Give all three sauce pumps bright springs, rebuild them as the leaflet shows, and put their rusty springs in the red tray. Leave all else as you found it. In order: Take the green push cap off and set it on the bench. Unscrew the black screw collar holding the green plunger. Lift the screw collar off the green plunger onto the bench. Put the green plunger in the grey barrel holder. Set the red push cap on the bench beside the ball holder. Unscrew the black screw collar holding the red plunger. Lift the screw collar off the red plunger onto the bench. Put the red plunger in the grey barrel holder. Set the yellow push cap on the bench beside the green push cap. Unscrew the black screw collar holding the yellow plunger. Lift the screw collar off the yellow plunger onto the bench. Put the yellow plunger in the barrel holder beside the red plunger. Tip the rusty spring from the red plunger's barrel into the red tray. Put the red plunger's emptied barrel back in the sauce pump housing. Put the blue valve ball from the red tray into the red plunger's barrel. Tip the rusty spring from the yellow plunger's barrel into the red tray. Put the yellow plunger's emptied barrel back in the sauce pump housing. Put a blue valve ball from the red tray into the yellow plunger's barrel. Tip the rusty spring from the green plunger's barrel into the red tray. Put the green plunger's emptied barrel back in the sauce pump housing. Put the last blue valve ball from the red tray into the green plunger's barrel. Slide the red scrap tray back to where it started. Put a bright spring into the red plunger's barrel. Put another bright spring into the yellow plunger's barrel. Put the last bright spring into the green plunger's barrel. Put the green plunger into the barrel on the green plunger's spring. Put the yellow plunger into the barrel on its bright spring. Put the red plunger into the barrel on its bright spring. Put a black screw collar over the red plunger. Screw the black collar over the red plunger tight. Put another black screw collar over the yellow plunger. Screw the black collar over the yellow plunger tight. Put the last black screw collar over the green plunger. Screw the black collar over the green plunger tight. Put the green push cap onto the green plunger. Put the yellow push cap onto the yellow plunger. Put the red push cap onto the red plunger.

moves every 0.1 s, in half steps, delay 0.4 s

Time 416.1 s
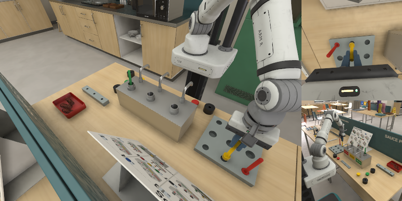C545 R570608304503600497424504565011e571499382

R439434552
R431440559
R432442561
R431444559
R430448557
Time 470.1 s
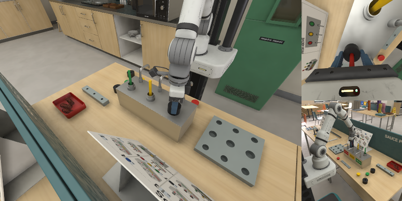C545 R523604344499600496522504597052e548480405

hold
hold
R503500501502510499500
R503500501502516499500
R503500501502520499500
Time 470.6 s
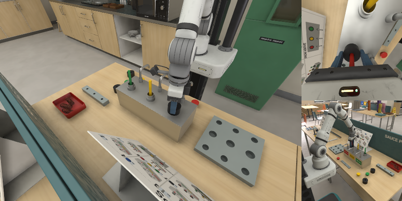C545 R523604344499600496530504595052e548480405

R503500501502520499500
hold
hold
hold
R501500502500508500516
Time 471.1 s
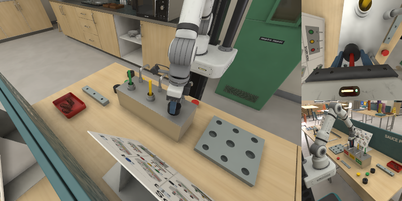C545 R523604344498600497539504592053e548480405

hold
hold
hold
hold
hold
hold
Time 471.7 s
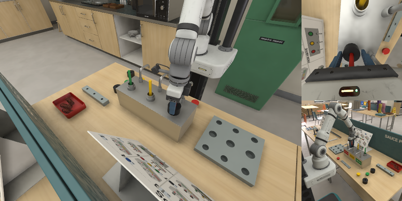C545 R524604344498600497543504590068e548480405

hold
R500480500
R500458500
R501434502
R500418504
R497412504
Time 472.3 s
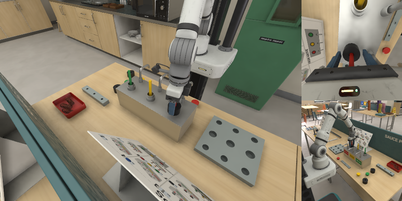C545 R524604344498600497544504590068e548479406

R492416511500496500508
R478444537500488500500
R464474567502480499500
R453492586502474499500
R449498592500470500500
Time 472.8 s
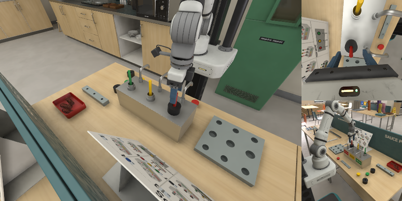C545 R523584345498600496543504590068e552471417

R448502593500470500500
R443504593500470500500
R442504591500470500500
R444502590501470502500
R447500591503470501500
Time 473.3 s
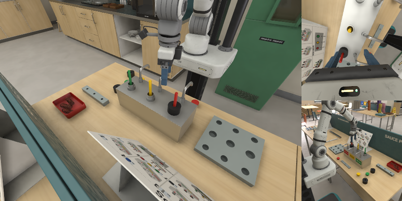C545 R514579362499600496525504597076e551466428

R447500591503470501500
R445506592501470502500
R447514591501470502500
R450520589500470500500
R456526587502470499500
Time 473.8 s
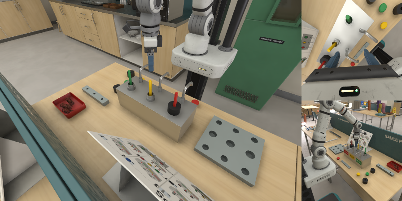C545 R497579389501600496494504600076e548463442

R457534584503472501500
R458544583501472502500
R458552583501472502500
R460558582501472502500
R463562579503472501500
